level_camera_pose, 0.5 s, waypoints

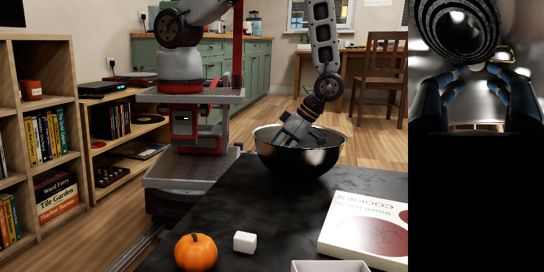R 201 325 931, -52 84 16, -30 -1 -95, 41, tips 19 -28 146, 18 29 146, -18 29 146, -18 -29 147. Base. Camera 827, 0 27 96, 100 0 0
R550581483448584516470499405041t500500500i500500500m500500500r500500500 B500500500

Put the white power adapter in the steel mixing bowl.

R556562479457589517464500407041
